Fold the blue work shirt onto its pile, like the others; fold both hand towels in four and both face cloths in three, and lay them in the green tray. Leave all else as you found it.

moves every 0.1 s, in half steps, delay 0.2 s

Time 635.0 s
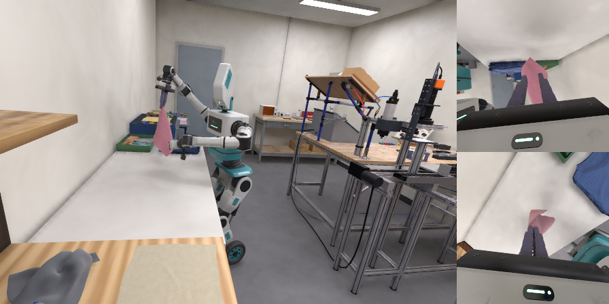C517 R389558656488598484564520575003e415526731 L420612606455542578413499450030e527578549

R500502502503466505500
R500502500503466505500 L498500502502502500500
R500500500503466507500 L498500502
R500500500505466507500 L498502502500502500500
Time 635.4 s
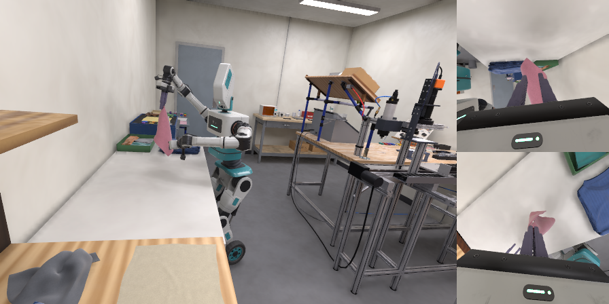C517 R389559656488598484541519589003e413527731 L420612606455542579413499451030e526578549

R498502500505466505500 L497500504
R498502498503466505500 L497500504500502500500
R500502500503466507500
R502500502505466507500 L500500502
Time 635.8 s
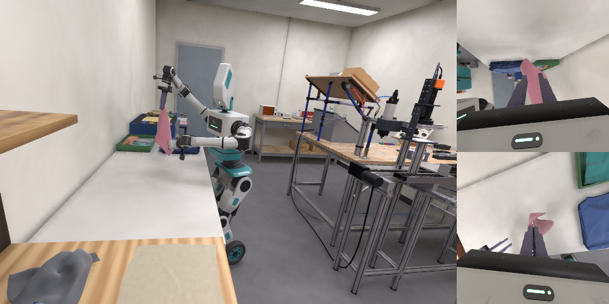C517 R388559656488598484516518597003e412528731 L419612606456542580412499452030e524578549

R502500500505466505500 L497500504500502500500
R500502498503468505500 L497502504
R498502500503468507500 L495502503502502500500
R500500502503466507500 L495500503
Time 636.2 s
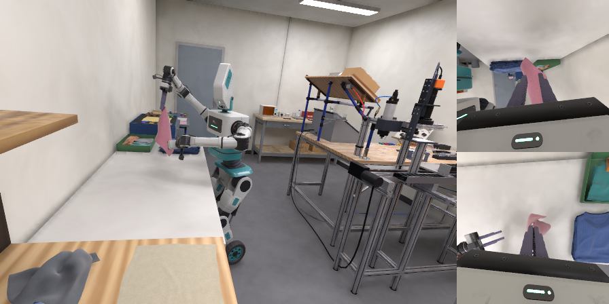C517 R388559656487598484490515598003e411529730 L419613607457542580412500453030e523578549

R500500500505466505500 L495500505500502500500
R500502500505466505500e502498498 L497502506500502500500
R500502500505466507500 L497502506502502500500
R500500500503466507500e507490507 L495502505502504500500
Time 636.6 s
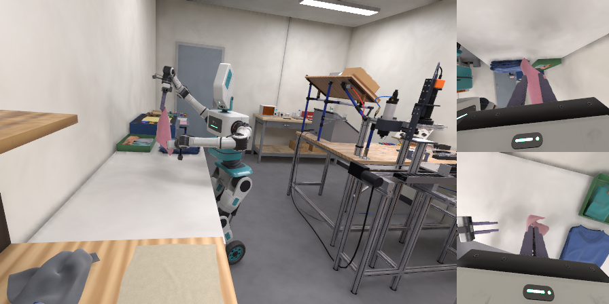C517 R388559656487598484464510593003e411530730 L418613608458541581411500454030e522579549

R500500500503466505500 L495502507
R500500500503466505500 L495502507500502502500
R500502500503466507500 L495502507502504502500
R500502500505466507500 L493500507502504500500
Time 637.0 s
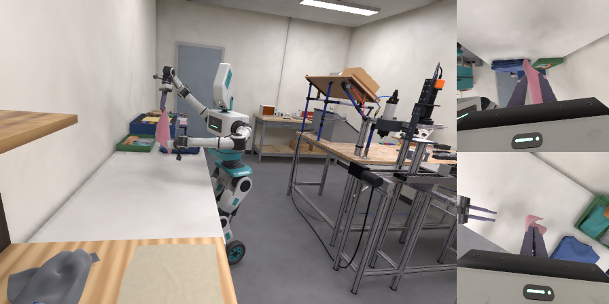C517 R388559656487598483440506580003e412529731 L417613610460540582410499456030e519579550

R500500500505466505500 L493500509
R500500500505466505500 L493500509500502500500
R500502500503466507500 L495502507500504500500
R500502500503466507500e505494505 L493502507502504500500
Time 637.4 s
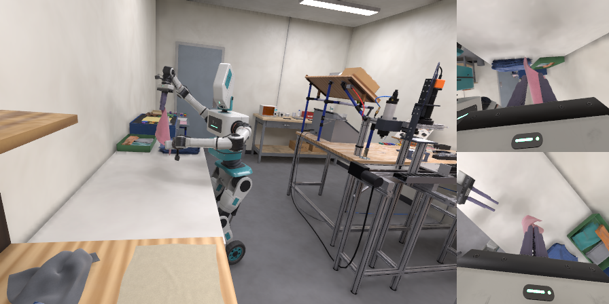C517 R388560656487598484422500562003e411530730 L415613612462539584409500459030e517580550

R500500500505468505500 L493502507502504500500
R500500500503470505500e506492501 L495502507502504502500
R500502500501480504500
L498500502
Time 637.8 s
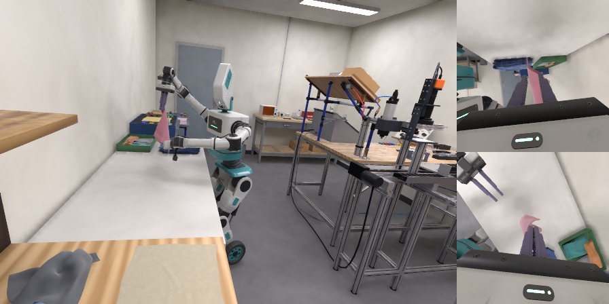C517 R388560656487598483409495541003e412529731 L414614613464538585408499462030e513581551

hold
L500500500
hold
R500498500502496500500 L500500502
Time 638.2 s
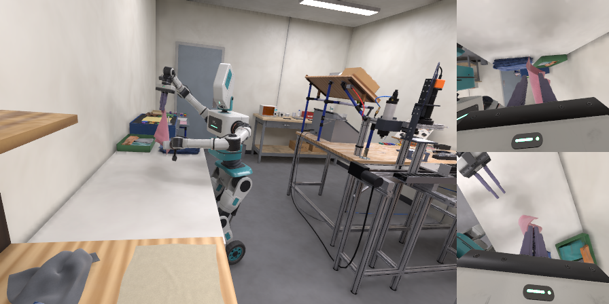C517 R388560656487598483408494538003e412529732 L414614613464538586408499462030e513581551

R500500500504482503500 L497500506500502500500
R500502500503470505500 L493502507500504500500
R500502500503466505500 L491502509502504500500
R500502500505466505500 L493502509502504500500
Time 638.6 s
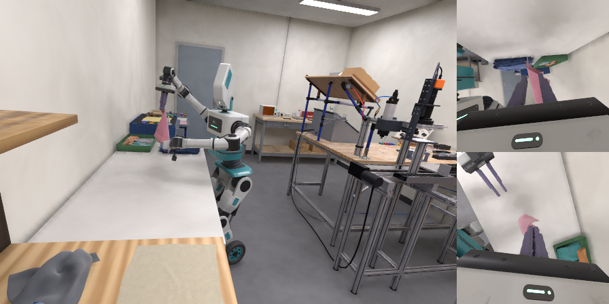C517 R388560655487598483404492526003e411530731 L413614614466538586407499463030e512581552

R502500500505466507500 L493502509502504500500
R502500500503466507500 L495502509502504500500
R500502500503466505500 L495502509500504500500
R498502500505466505500e504494501 L493502509500504500500
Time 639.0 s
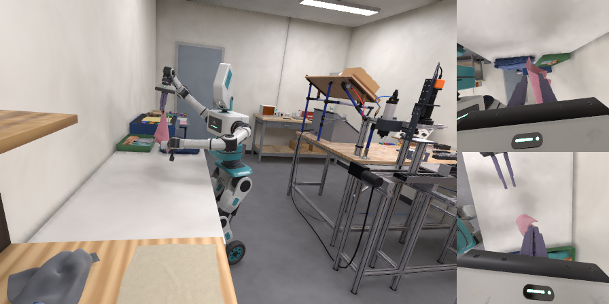C517 R388560655487598483401487500003e410531731 L411614616468536588406500466030e508582553

R500500500505466507500 L493502509502504500500
R502498500503468507500e504494503 L493502509502504500500
R500500500503468505500 L493502509502504500500
R500502500505466505500 L493502509502504502500
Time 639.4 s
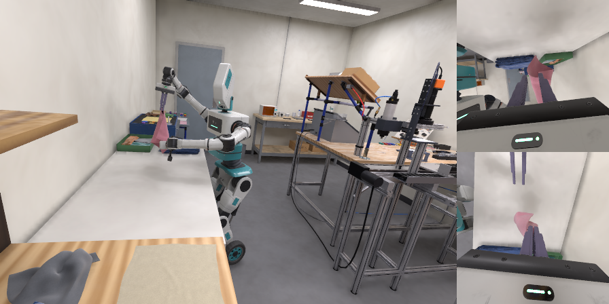C517 R388560655487598482405483474003e411530731 L410615618471535589405500469030e505583554

R500502500505466507500 L493502509500504502500
R500500500503466507500 L493502509500504500500
R500500500503466505500 L493500509502504500500
R500502500505466505500 L493500507502504500500
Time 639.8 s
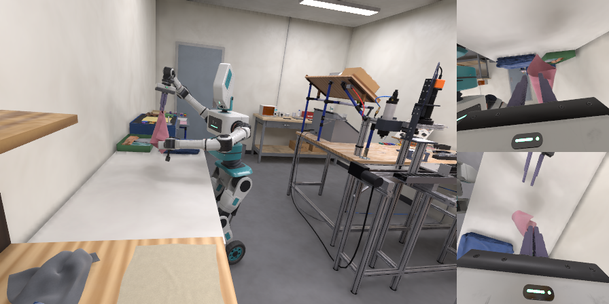C517 R388560655487598482416480450003e410531731 L408615620474535590404499472030e501584556

R500502498505466507500e506492503 L493502505
R500502500505466507500e511486506 L497502508500502500500
R500500500503466507500 L497502506502504500500
R500500500503466505500 L495500505
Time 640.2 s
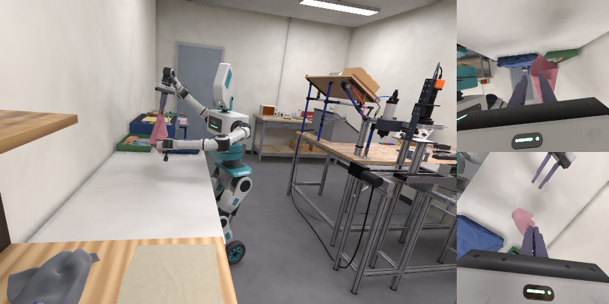C517 R388561655488598483433479429003e411530731 L407615622476534591403499475030e498585557

R500502500505466505500 L493500505500502500500
R500500500505468507500 L495500505500502500500
R500500500503468507500 L495502505
R500502500503466505500 L495502505502502502500
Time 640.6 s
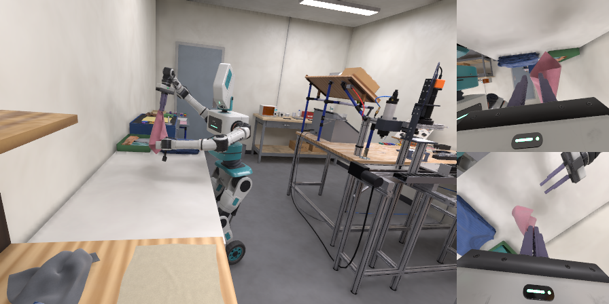C517 R388561654488598482454479414003e410531731 L406615623478533592403500477030e496585559

R500502500505466505500
R500500500505468505500 L497502504500502500500
R500500500503476505500e504494503
R500500502501484504500 L498500502500502500500
